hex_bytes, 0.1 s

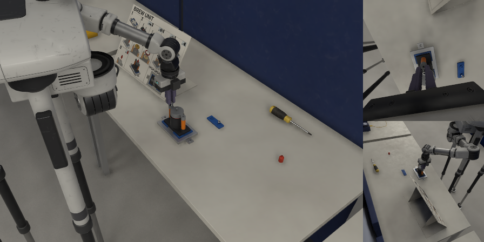R -42 866 1103, 0 100 0, 81 0 59, 10. Base. Camera 988, 0 66 75, 100 0 0

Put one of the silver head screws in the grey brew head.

8117FE7FC800800800FFF800800800
